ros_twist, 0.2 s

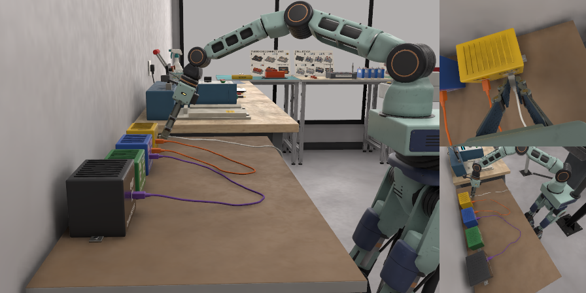R 732 -305 928, 42 0 -91, 1 -100 0, 16. Base. Camera 607 1280 1244, -4 -97 -23, -100 4 0

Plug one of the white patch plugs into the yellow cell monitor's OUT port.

twist: {linear: {x: 0.000, y: 0.000, z: 0.000}, angular: {x: 0.00, y: 0.00, z: 0.00}}
gripper: {position: 0.000}
cmd_vel: {linear: {x: 0.000, y: 0.000}, angular: {z: 0.00}}
